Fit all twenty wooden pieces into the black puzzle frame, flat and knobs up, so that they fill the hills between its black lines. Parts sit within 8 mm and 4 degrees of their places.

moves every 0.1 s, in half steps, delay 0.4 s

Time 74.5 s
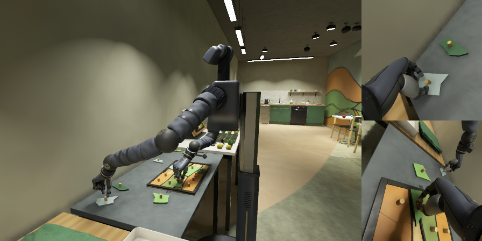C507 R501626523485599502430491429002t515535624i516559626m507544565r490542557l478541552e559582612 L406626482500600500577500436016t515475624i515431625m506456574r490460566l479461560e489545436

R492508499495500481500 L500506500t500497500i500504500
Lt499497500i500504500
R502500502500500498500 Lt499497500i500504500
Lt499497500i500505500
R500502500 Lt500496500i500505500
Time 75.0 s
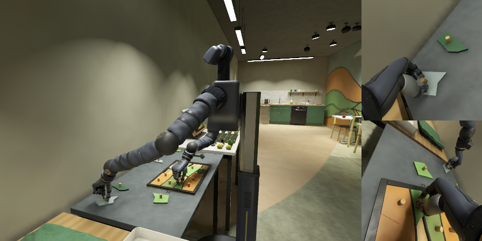C507 R500629523496600498428496431002t515535624i516559626m507544565r490542557l478541552e558582612 L405631483500600500577500436008t515470624i516437625m506456574r490460566l479461560e489548439

Lt500499499i500502499
Rt501505498i501494498 Lt501494498i501505498m500500498r500500499l500500498
R500502500t500502499i500498499 Lt501493498i501506498m500500497r500500497
R500504500t500499500i500501500 Lt501492498l501500497
R500502500t500498500i500503500 Li501506498m500500497r500500497
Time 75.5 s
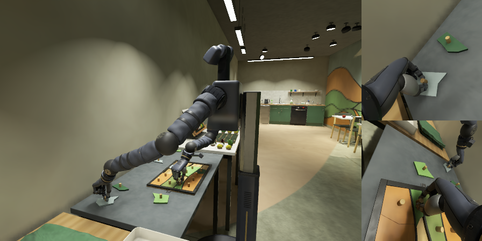C507 R500629523498600498428497431002t515535625i516559626m507544565r490542557l478541552e556582612 L405631483500600500577500436004t515467625i516441626m506456574r490460566l479461560e489548439

R500496502t500497500i499504500 L500498502i501507498m500500497r500500497l501500497
R500482502t500496500i499504500e491494508 L500482502m500500497
R497466507t500491500i499509500m500499503r500500503l500498502 L505464505500498500500m500500497r500500497l500500498
R488452528500504500500i500507500m500498504r500499504l500499504 L517442519500492500500
R479448554502506500500m499499507 L533432539500488500500m500500497r499499498l500499498
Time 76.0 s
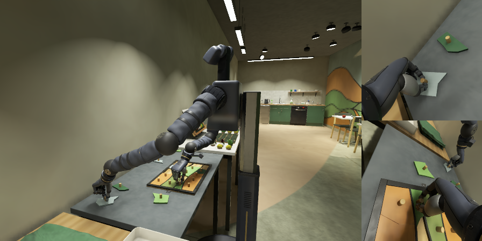C507 R500630523498600498428497431005t515533624i516561626m507544565r490542557l478541552e557582612 L405631483500600500577500436003t515466624i516442625m506456571r491460562l479461557e489548439

R471466580502508498500t500498500l500500503 L551452563500482500500
R461488598502510498500m499501504r500500502 L569486584500478498500
R457500608502512498500m500500502l500500502 L576500595500474498500m500500498r500499499l500499499
R454500613500512498500m500500502r500500502 L577500599500470500500
R456500613500512498500r500500502 L577500599500470500500e514558536
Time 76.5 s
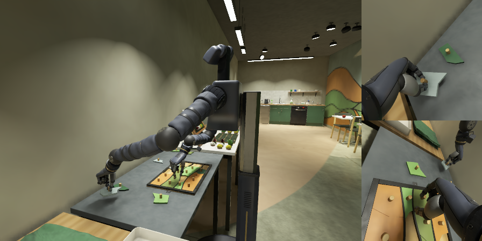C507 R497619531498600498426497433017t515524624i515570626m506543570r490541561l478540556e554580617 L410618488499600500581501441003t515466624i516442626m506455567r490460559l479460553e490542433

R456500613502512498500r500500502l501500501 L577500599500470500500
R454500615502512498500m500501501r500500502 L577500597500470500500
R454500615502512500500 L579500598500470500500
R454500615500512500500r500499501l500499501 L579500598498472500500
R456502615500514500500e504458546 L579500598498472502500e518564596
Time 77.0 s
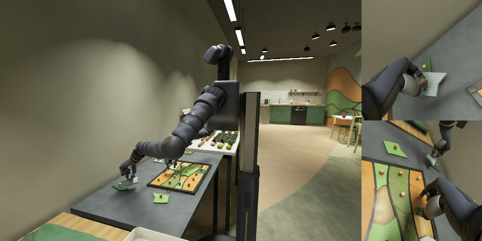C507 R485619560500600499419499441018t515524624i515570626m506543573r490541564l478540558e556572635 L431618514500600500593500463003t515466624i516442626m506455565r490459558l479459552e495552436

R454500615500514500500 L581502598501472504500e523558604
R456500613500512500500 L579502598501472504500e530554609
R456500613500512500500 L579502598501472504500e537546615
R456500615500512500500 L579500598503472506500e542536617
R457500608500512502500 L578500595503472508500e545524612
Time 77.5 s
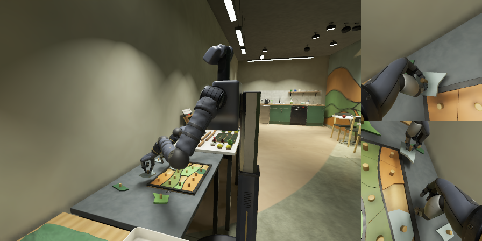C507 R472619592500600500413500452018t515524624i515570626m506544574r490540566l478539560e557561649 L452618541498600500599502490003t515466624i516442626m506455565r490459558l479459552e500570457

R460500600500512502500 L573500587501474508500e544516606
R467506582502510500500 L556514568501480506500
R474516563502506500500 L538532546503486504500
R484522537500504500500 L520538525503492504500
R492524515 L510532509
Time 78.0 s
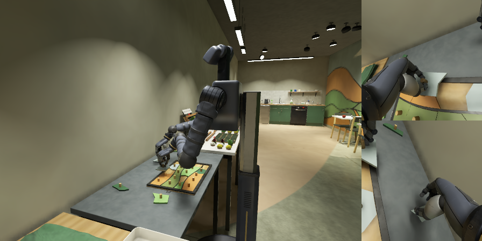C507 R460619622500600499408500462018t515524624i515570626m506544574r490540566l478539560e556553656 L473618567493600501598507517003t515466624i516442626m506455565r490459558l479459552e510581488

R499518504 L504520501
hold
hold
hold
R498510498t500503500i500497500 L500500498501500504500
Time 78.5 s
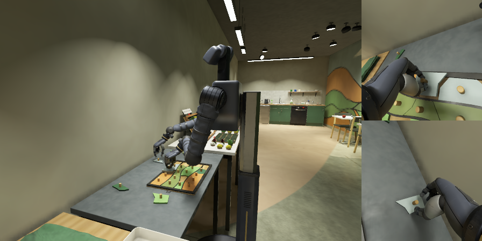C507 R455624634500600499406500466018t515524624i515570626m506544574r490540566l478539560e552552656 L480625576489599502596510526003t515466624i516442626m506455565r490459558l479459552e518583501

R496520499t500505500i500494500 L501502496501502506500
R496526499t500505500 L505506495501502504500
R498524500t500505500i500494500 L508510499
R500518500t500504500i500494500 L502514502498500488500
R500512500t500504500i500494500 L494516503496500478500
Rt500504500i501493500 L492510501497500484500
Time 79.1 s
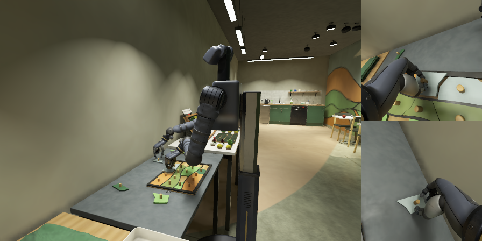C507 R455627634500600499406500466015t515526624i515568626m506544574r490540566l478539560e551553654 L480626576487599502596512525003t515466624i516442626m506455565r490459558l479459552e519583500

Rt500504500i501493500 L498504500499500494500
Rt500501500i501496500
Rt501505499i501494498m500500499r500500499l501500499
R500500500t501508497i501492496m500500497r500500497l501500497 Lt501495499i501505498r500499500
Ri501493497 L500502500t500498500i500502500
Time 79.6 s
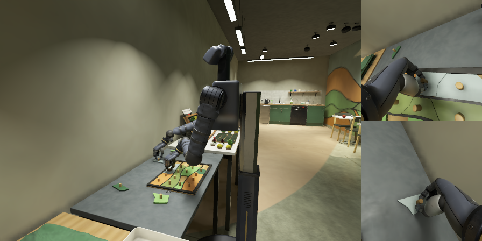C507 R455631634500600499406500466004t515532625i516559626m506544574r490540566l478539560e550555652 L481629576496600501597503525003t515467624i516442626m506455565r490459558l479459552e519583502

Rt501511497i501491497m500500497r500500497 L500502498t500501500i500499500r500501500
Rt500510498m500500497r500500497l500500497 Lt500502500i500498500r500501500
Rm500500497 L500496498t500503500i500497500
Rm500500497r500500497 L500480498t500504500i499496500
R500496500m500500497l500501498 L497464492t500508500i499490500m500502503r500500503l500500502e487496492
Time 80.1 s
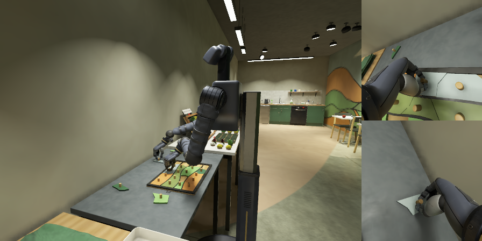C507 R454631634500600500406500466003t515533624i516557625m506544572r490540564l479539557e550555652 L481629576497600501597503525003t515467624i516442626m506455565r490458558l479459552e519583502

R502482498 L492450465500506500500t500506500m500502504r500501504l500501503
R506462497500506500500t502509497m500500497r500501498 L485446434498512498500m500500503
R523442490502522502500e542494521 L479460400498516498500m500500502l501502503
R542434483502540502500l500501499e564506520 L477474384500518498500m500500502r500500502l501502503
R557456478501558504500t501509498r499501499e575528500 L478482388500518498500m500500502
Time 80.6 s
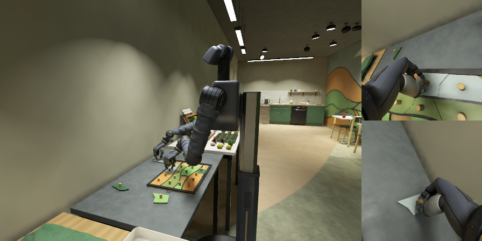C507 R454631634500600499406500466002t515533625i516557626m506544568r490540560l479539554e550555652 L481626575497600501597503525011t515472624i515437626m506456565r490459558l479459553e518583501

R565482475501570504500e575546477 L480482402500516498500m500500502r500500502l500500502
R573500474501576506500 L478482406500516498500m500500502r500500502
R582502470499588508500 L477480394500518498500m500500502r500500502e487448374
R592502467498598511500 L474478381500520498500m500500502r500500502l500499501e487426362
R593500464498598511500 L476480378500520498500m500500502e494408363
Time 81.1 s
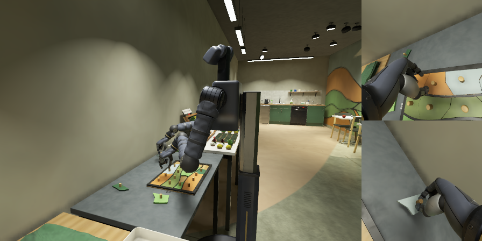C507 R462618631499600501400499493002t515533624i516557626m506544565r490541558l478541553e563556656 L475616550498600500599502511017t514476624i515430626m506457569r490460563l479462557e512581473

R586506468497588509500 L478484388500518500500m500500502e498398379
R565524475497566509500 L479488408500514500500
R542540485499544506500 L482494430500512500500m500499502
R523542492500524502500 L488498451500508500500
R510532496500510500500 L493498469500506500500
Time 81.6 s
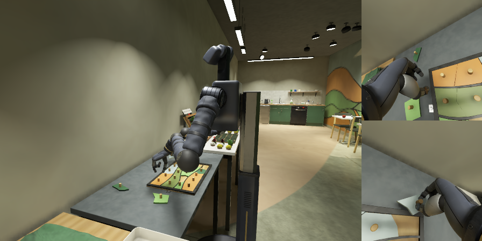C507 R485617624491600503427492568003t515533625i516557626m506544565r490541557l478541552e581573640 L469610521500600500600500493018t514476624i515430626m506457572r490460566l479461559e510564439

R502518498
L499500496
hold
hold
R500502500
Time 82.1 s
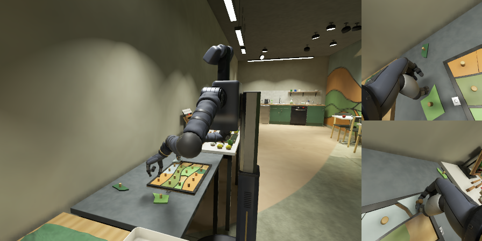C507 R495625620487599506458489590003t515533625i516557626m506544565r490541557l478541552e587579627 L465609503500600501599500483018t514476624i515430626m507457574r490460566l479461559e510544421

R502506500498502502500
R504508499
R506510499498502498500
R500516502493500485500
R493518505490500475500e462502502
R492510503493500481500
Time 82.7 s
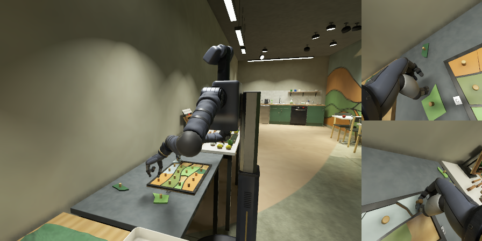C507 R495626620486599505458490590003t515533625i516557626m506544565r490541557l478541552e587579626 L465609503500600500598500483018t514476624i515430626m507457574r490460566l479461559e510544421

hold
L502500500
hold
R500500500t501507498i501493498r500501500 L498500500
Rt500502499i500498499 L485500505500506500500
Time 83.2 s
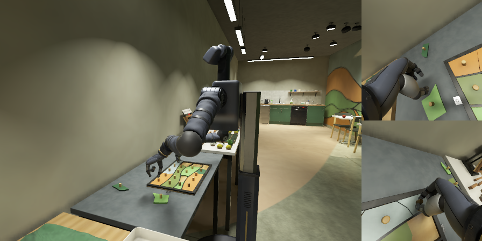C507 R495630620498600500458500591002t515533625i516557626m506544565r490541557l478541552e582580626 L465609503500600500598500483018t514476624i515430626m507457574r490460566l479461559e510544421

Rt500499500i500501500r500499500 L467502511500512500500
Rt500498500i500502500r500499500 L444508517498520500500
R500496500t500497500i499503500 L423512525500530500500
R502482502500498500500t500496500i499504500 L404518532500536500500
R508464509500494500500t500491500i499511500m500499503r500500502l501498502 L392524536500540500500
